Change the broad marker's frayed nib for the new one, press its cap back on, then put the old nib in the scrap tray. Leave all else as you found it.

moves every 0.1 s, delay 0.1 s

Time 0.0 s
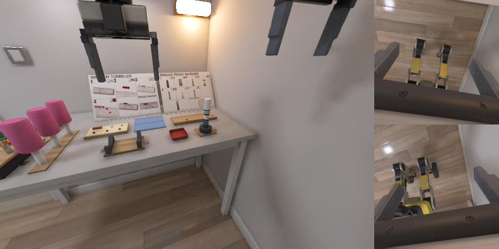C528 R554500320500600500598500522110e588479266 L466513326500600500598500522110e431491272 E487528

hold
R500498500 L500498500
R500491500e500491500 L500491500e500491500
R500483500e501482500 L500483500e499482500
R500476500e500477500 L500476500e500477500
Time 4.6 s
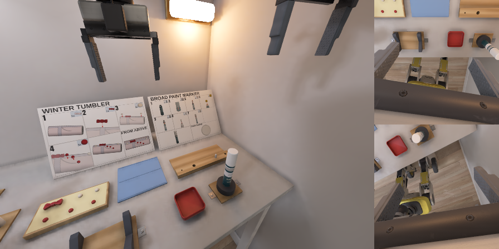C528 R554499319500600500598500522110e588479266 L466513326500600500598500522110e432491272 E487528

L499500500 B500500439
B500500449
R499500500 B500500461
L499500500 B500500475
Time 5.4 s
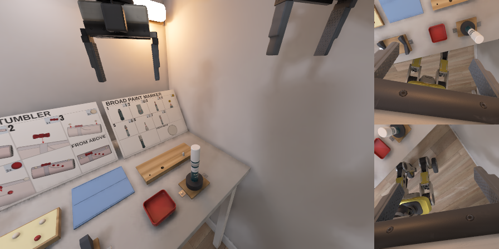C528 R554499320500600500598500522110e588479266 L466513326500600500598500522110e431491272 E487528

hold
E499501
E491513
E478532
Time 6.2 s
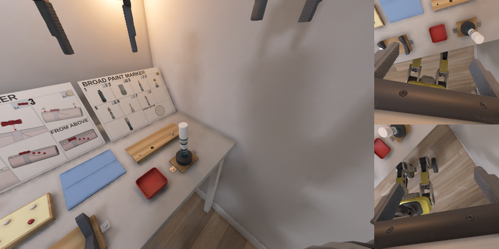C537 R543496326500600500595500532110e583475277 L455509323500600500595500532110e427487265 E481537

hold
hold
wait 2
R505511501502498501500 L510505503
R510524501504497501500 L522511506500499500500e514499503
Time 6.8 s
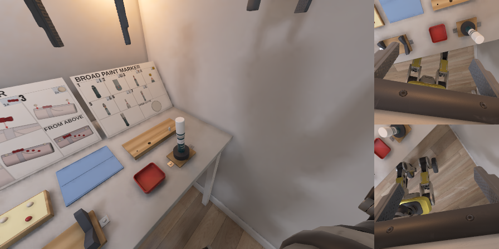C538 R541495327500600500594500534110e582474278 L453508323500600500594500534110e426486264 E480538

R514536502505495502500 L533519510500498500500e520501507
R516543502507493503500 L538525512500497500488e521507511
R517548504508491504500 L539532512500497500500e519511513
R517549505509491505500 L538536510500496500479
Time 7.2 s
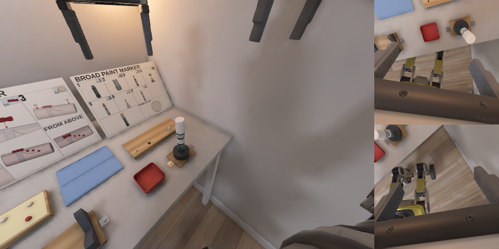C538 R546509328497600507591500541110e595482276 L465516326500600500593500536106e433488268 E480538

R517549505509491506500 L537537509500496500500
R515550505509490506500 L535538509500496500486
R511550503510488506500 L532539509501495500500
R506550501510488507492 L529540508501495499493
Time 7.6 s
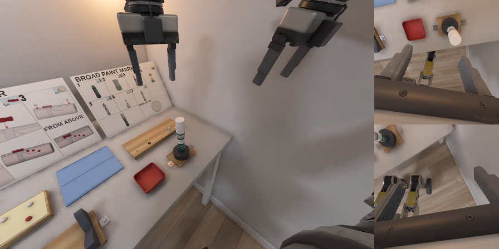C538 R554530330487597520585500553110e612503275 L481531330500600500591500542071e441494273 E480538

R498550499510489508500 L524542506500496499500
R490551498508490507490 L519542504500497500500
R477546497507490507500 L511535503
R466538496507490507491e495540497 L504524502
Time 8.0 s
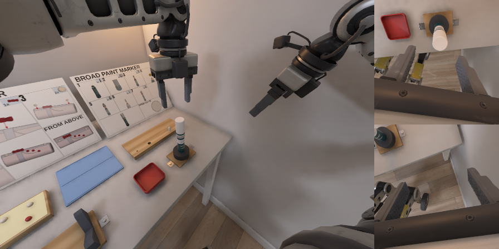C538 R553552329473591530575500567092e618540278 L492549333500600500588500547064e446501277 E480538

R455526496507490507500 L500512501
R450517498506491507492
R457511498505492506500
R467508497504494505500e502429498
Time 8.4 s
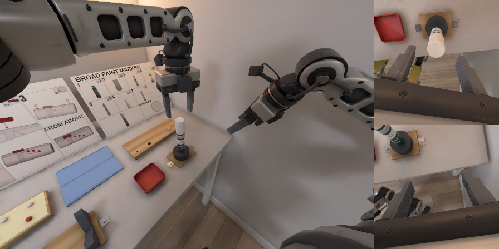C538 R535564328459585534564500577075e617544278 L493556333500600500588500548064e446504279 E480538

R471506497503495505500e493428501
R465509498503495506490e480431511
R456514500505493508500e468442524
R454520500506492509500e467468533
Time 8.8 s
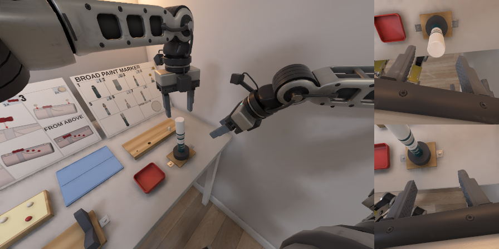C538 R519569327449579535557499582065e610508283 L493555333500600500588500547064e446504279 E480538

R461522501505494510500e478502534
R470523503505498511500e489525530
R478521505505500511500e494530524
R484518505505500509500e497529516
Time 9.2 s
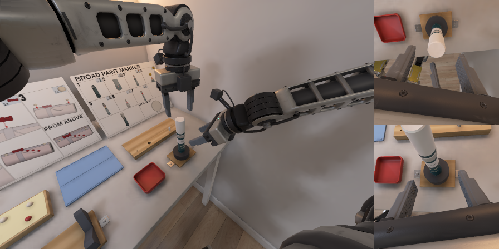C538 R505577328438569537551499586065e604510293 L493555333500600500588500547064e446504279 E480538

R491511505503500506500
R497505503
hold
hold
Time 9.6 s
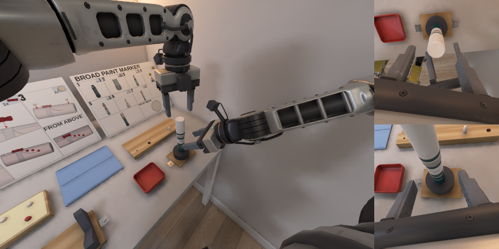C538 R501582329432562539550500586065e603518298 L493555333500600500588500547064e446504279 E480538

R497504502500495500500 L501512499e498500501
R494508504500489500500 L501523498500500500492
R492510505500486500500 L501528498
R491509505500484500500 L502527499500500500489
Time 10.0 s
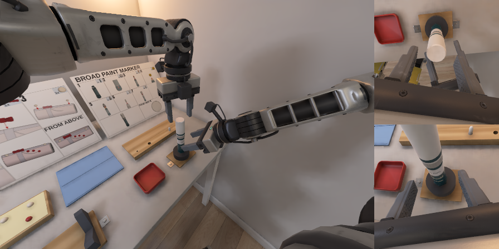C538 R499585330428562532541500591065e601517299 L493562333500600500588500547056e445505279 E480538

R491509504500483500500 L502524499
R491509504500485500489 L501520499
R489511504500490500500 L500511500
R487512503500494500490 L500503500
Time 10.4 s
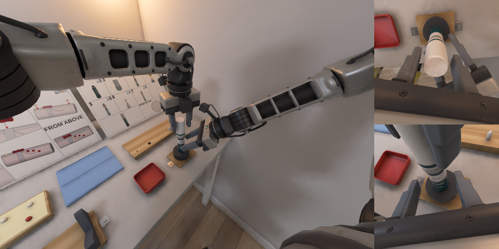C538 R495589332423562516520500598054e592510304 L494571332500600500588500547046e444509281 E480538

R487511503
R490510502
R495506501
R498503500
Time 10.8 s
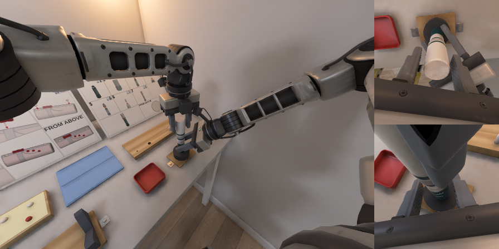C538 R490593333422561513516500599044e587513309 L493572332499600500588501548045e444509281 E480538

hold
hold
R500501500500500499460 L502499500500500499460
R500501500500500499460 L502498500500500499460
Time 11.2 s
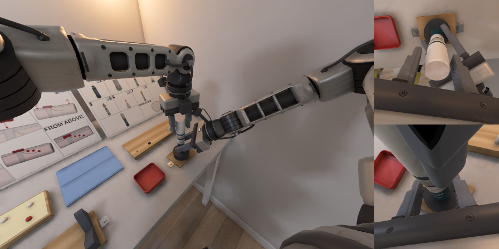C538 R490593333422561513517500599044e587514309 L493572332499600500588501548046e444510281 E480538

R499501500500500499464 L501499500500500499465
L501499500
L501498500
L501495500
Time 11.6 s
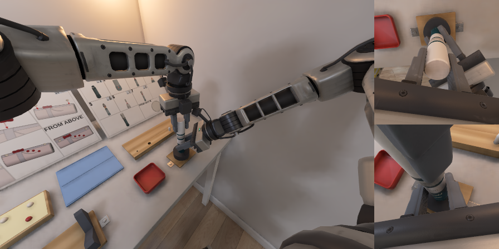C538 R490593333422562513517500599027e587514310 L493572332500600500588500548031e444510281 E480538

L501491500
L502485500
L501482500
L501476500
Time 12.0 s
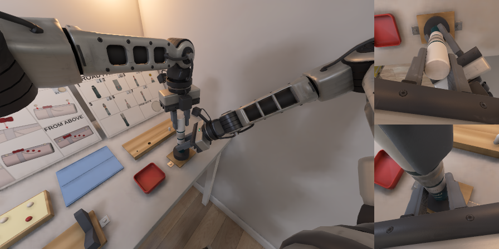C538 R490593333422562514517499599027e587514310 L494568332500600500588500548031e444508280 E480538

L500471500
L500474500
L500480501
L500489501
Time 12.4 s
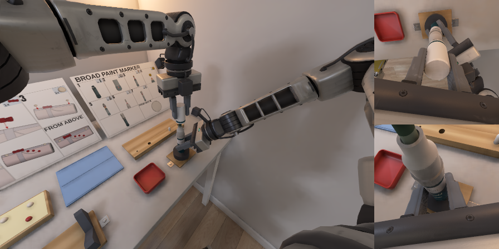C538 R490593333423562514517499599027e586514310 L494557332500600500588500548031e445504279 E480538

hold
hold
hold
L488500502
L475501505
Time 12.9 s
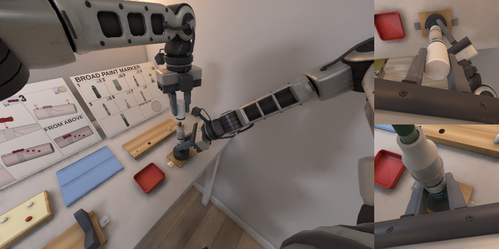C538 R490593333423562514517499599027e586514310 L494555333500600500588500548031e446504278 E480538

L462503509
L457507511e474501498
L462522509e476507499
L472537506e479514502
